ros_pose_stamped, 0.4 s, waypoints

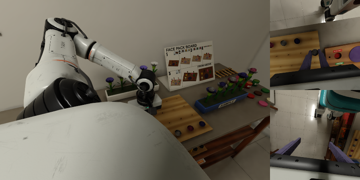R 331 -169 372, 0 0 -100, 0 100 0, 128. L 271 410 84, 0 0 -100, -100 0 0, 28. Base. Head 69 39. Camera 101 80 602, 28 72 -63, 93 -36 0
right_pose: {position: {x: 0.3315, y: -0.1694, z: 0.3723}, orientation: {x: 0.000, y: -1.000, z: -0.001, w: 0.000}}
right_gripper: {position: 0.1280}
left_pose: {position: {x: 0.2711, y: 0.4102, z: 0.0845}, orientation: {x: 0.706, y: -0.708, z: 0.002, w: 0.000}}
left_gripper: {position: 0.0276}
base: {forward: 0.0000, left: 0.0000, turn_left: 0.000}
head: {pan: 1.201, tilt: 0.680}

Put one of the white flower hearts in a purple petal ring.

right_pose: {position: {x: 0.3314, y: -0.1695, z: 0.3725}, orientation: {x: 0.000, y: -1.000, z: -0.001, w: 0.000}}
left_pose: {position: {x: 0.2406, y: 0.5468, z: 0.1388}, orientation: {x: 0.706, y: -0.708, z: 0.001, w: 0.001}}
left_gripper: {position: 0.0001}
base: {forward: 0.0002, left: 0.0000, turn_left: 0.000}
